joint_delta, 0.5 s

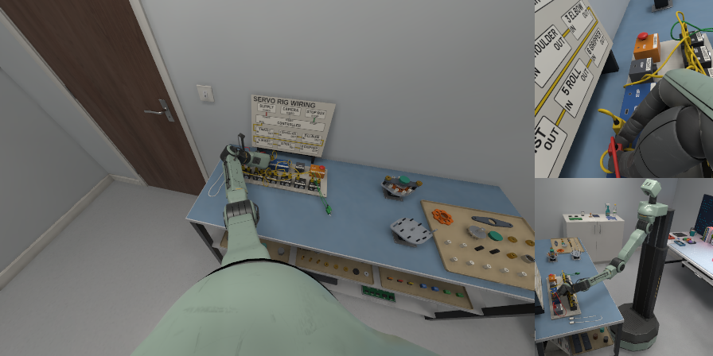R joints -7 45 46 -53 -78 150, 853 -99 78, 73 -27 -63, -45 -88 -14, 0, tips 18 43 149, 22 67 151, 8 54 76, -13 51 67. Torso joints 621. Base. Head -8 50. Camera 107 -11 777, 64 -9 -76, -13 -99 0

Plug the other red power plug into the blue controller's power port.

R498507482500505508500t504522492i504479492m500500500r500500500 B500500500 E501500
